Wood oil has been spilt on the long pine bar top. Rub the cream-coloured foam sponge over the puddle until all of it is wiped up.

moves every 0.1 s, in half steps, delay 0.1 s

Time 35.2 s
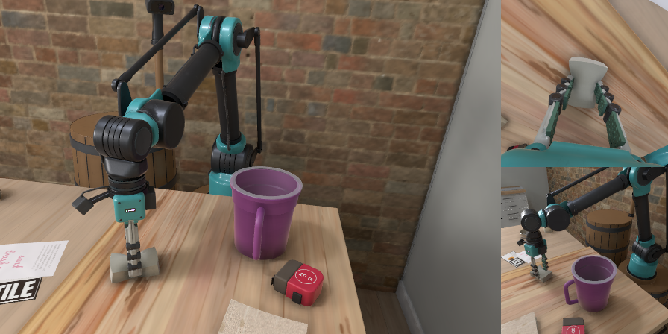C524 R448617394500600500464500593040

R477500564
R479500554
R483500542
R490500525
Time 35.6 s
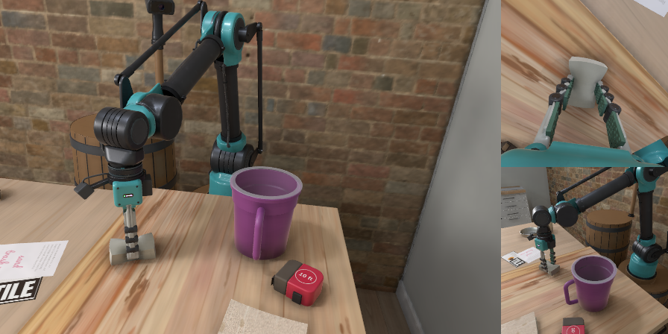C524 R444618406500600499464501593040

R496500512
hold
hold
R506480511
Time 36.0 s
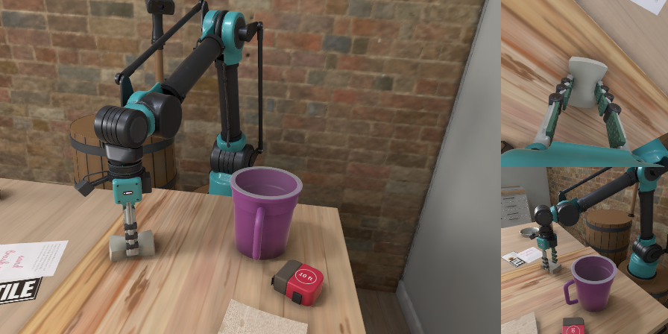C524 R443617408500600500464500593040

R516462520
R536458536
R552464549
R561480556
